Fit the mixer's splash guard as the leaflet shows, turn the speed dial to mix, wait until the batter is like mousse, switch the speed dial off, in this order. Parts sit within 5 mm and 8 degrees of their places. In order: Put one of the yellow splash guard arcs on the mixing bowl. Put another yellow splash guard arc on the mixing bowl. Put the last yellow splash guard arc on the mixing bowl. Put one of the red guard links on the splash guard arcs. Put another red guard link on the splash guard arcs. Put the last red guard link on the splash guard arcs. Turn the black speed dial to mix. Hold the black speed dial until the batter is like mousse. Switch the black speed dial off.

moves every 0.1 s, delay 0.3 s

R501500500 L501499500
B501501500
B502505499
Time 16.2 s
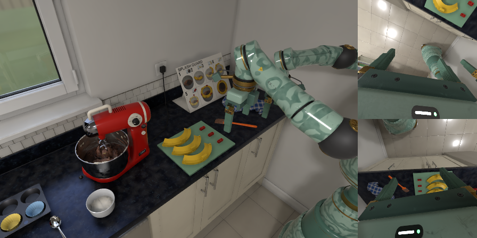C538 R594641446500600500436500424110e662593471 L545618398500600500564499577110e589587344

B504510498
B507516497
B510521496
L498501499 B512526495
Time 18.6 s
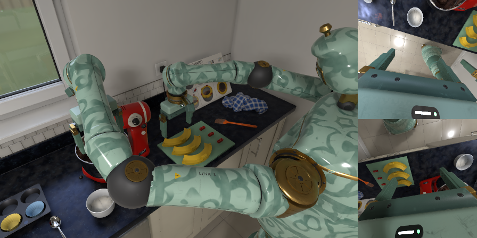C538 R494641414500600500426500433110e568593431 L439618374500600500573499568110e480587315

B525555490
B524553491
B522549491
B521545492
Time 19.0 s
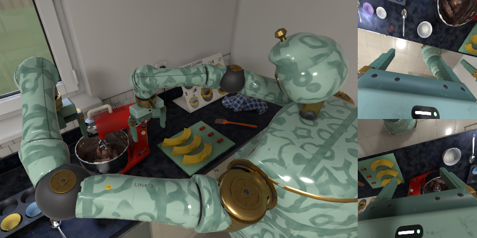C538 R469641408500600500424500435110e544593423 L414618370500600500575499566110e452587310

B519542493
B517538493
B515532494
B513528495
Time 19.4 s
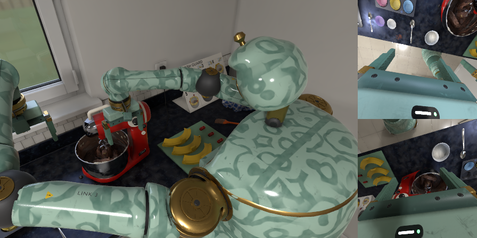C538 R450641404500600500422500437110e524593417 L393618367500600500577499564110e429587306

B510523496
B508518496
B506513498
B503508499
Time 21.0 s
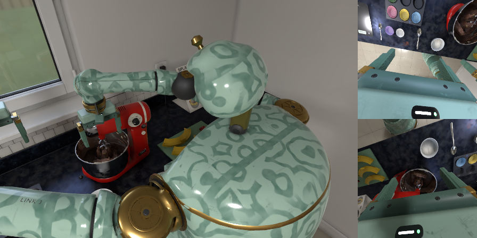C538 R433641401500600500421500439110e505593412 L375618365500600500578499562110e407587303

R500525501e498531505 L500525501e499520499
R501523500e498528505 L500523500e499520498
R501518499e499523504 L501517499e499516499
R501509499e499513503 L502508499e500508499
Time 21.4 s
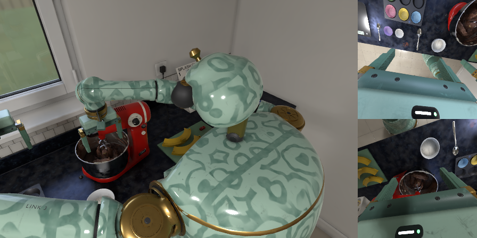C538 R432648401500600500421500439110e504601413 L375626366500600500578500562110e407591303

hold
hold
hold
hold
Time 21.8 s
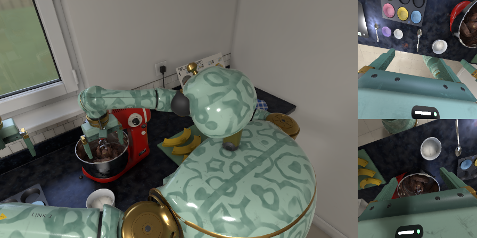C538 R432655401500600500421500439110e503611415 L375632365500600500578500562110e406598302

R500498502500500503460 L500500500500500500460
R501497505500499506460 L500500500500500500460
R504498509501498510460 L501499500500500500460
R506500512501497514477 L501499500500500500480
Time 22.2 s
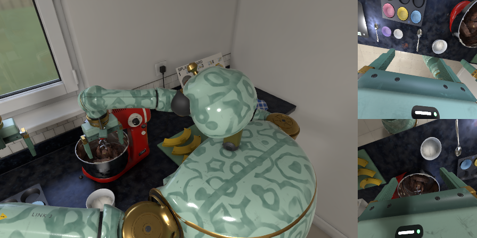C538 R432655401500600500421500439105e503611415 L375632365500600500578499562109e407598302

R510503516502495518500
R513505519502494521500
R513505520503492523500
R512503519504489525500 L502500500
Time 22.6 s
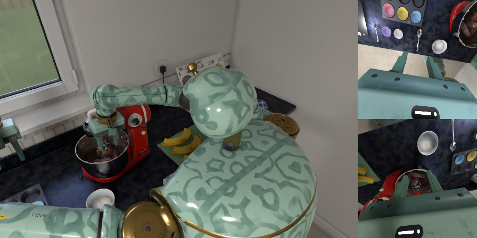C538 R434654405483598501424488436047e509613426 L375632365500600500578499562050e407598302

R510498515505486528500 L502502503500503500500
R509493511506484529500 L502504507501505501500
R508488507507481528500 L503504510501507501500
R508483503509479528500 L504505510501508501500
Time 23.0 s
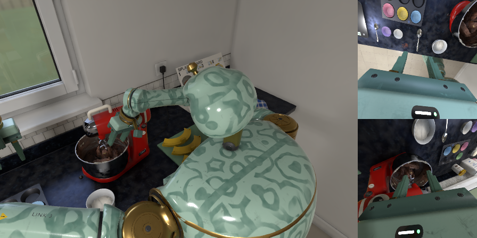C538 R439656414449586502442467426047e526624445 L375632366501600500579499562050e407598302

R509480498511479527500 L505506512502510501500
R511479495513478525500 L506507515502511501500
R513480491515477524500 L507508517502513501500
R515481489516476523500 L507509519502514501500
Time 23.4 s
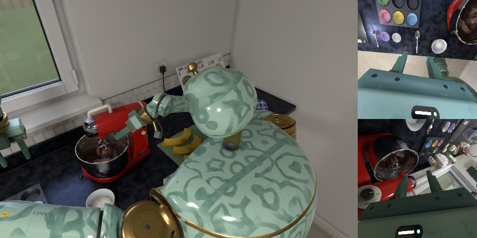C538 R443650416420559491480460410047e545641453 L376634370500600502585499553050e406599304

R518485487518476521500 L508510521502515501500
R521490486520477519500e527502504 L508511522502516501500
R523499486522477517500 L509510522503516501500
R524507488523476515500 L509509522503516501500
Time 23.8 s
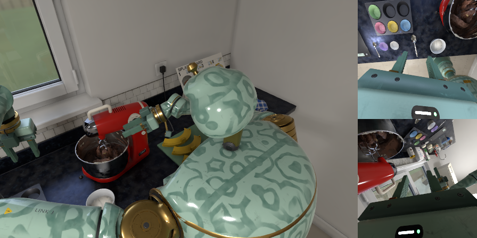C538 R449642413410534473522481404047e559648455 L379638378499600505593499536050e405601308

R525514491525477513500 L508510522503516501500
R525519494526478511500 L507511521503516501500
R526526499528478509500 L508512521503516501500
R526531505529479507500 L508513522503516502500
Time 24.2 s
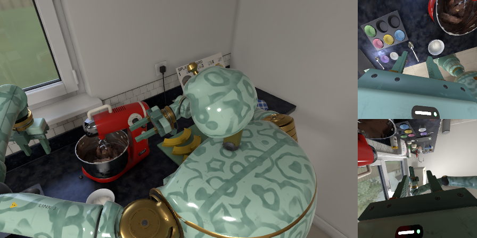C538 R458642408414526455549515414047e570647457 L383642386499600508599500516050e405605313

R527538512531480504500 L508514522503516502500
R526542519532481502500 L508513522503516501500
R525544527533482500500 L508515520502516501500
R524544535534484498500 L508517518502516501500
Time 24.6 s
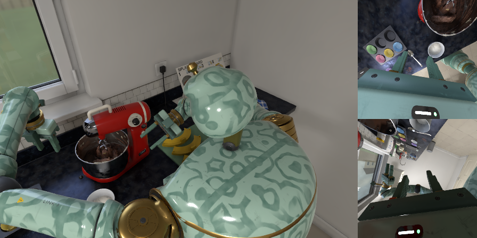C538 R470654408427537442567556452047e578648457 L386648397500599512599502489050e405609319

R524545543534486496500 L507518514503515501500
R524545549534487494500 L506519511503514502500
R525541554533489493500 L506519509502513501500
R526537558532491492500 L505520508502512501500
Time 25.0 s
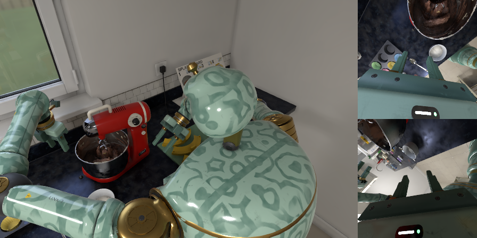C538 R480672421441564451573568500047e583647457 L390654405502599515594503466050e405614326

R526532563531493491500 L504518507502509501500
R524528564531494490500 L503515505502508501500
R522521559528495491500 L503513503501507500500
R521516554525497491500 L502511502501505500500
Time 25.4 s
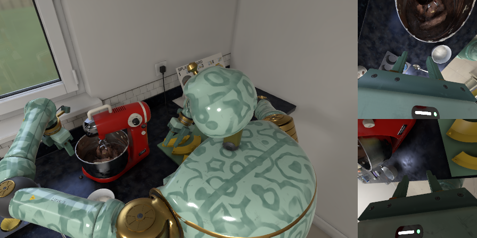C538 R491689444454586478576551540047e588644457 L392663409503598517586506449050e406620328

R520513552523498491500 L502506501501503500500
R519512549522498492500
R515515538518499494500
R510519526513500496500
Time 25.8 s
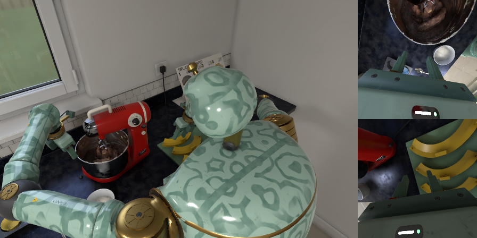C538 R500698469466594510577522560047e590643457 L394668411504598519581507442050e406623329

R504519513
R500517504502501499500
R499510499
R499504499501500500500
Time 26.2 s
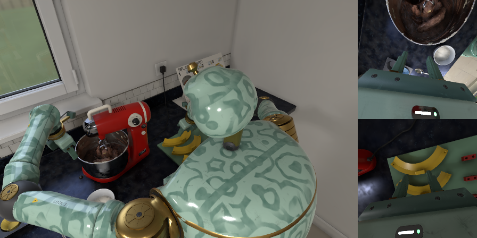C538 R506705483473592530576501565047e591644457 L394668410505598519581507442050e406624328

R500500499
hold
R500501500
R499509503
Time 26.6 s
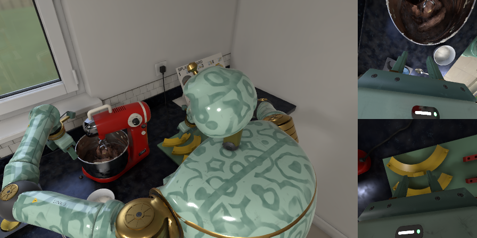C538 R505709483474591531576500564047e590647456 L394668410505598519581507442050e406624328

R498518505
R499520504
R500518501
R500513499
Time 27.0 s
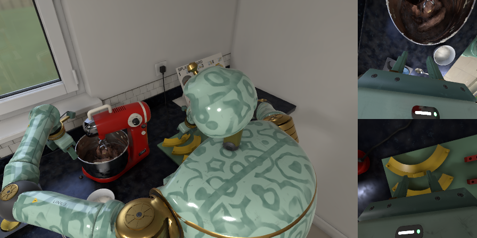C538 R505711484474591531577500564047e590647456 L394668410505598519581507442050e406624328

R500508499
hold
R500501499
hold
